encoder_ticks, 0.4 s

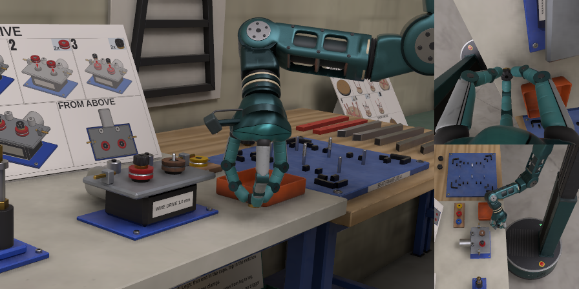R joints -34 5 89 39 -103 80, 299 227 40, 0 0 -100, 76 -65 0, 17, tips 0 -17 152, 15 9 152, -14 8 152. Torso joints 842. Camera -408 1066 356, 67 -71 -21, -72 -70 6
1666,2102,3061,2496,876,2962,17,0,-17,152,15,9,152,-14,8,152,842

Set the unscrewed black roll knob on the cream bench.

1669,2104,2999,2492,930,2929,3,0,-15,151,12,7,150,-11,6,150,842
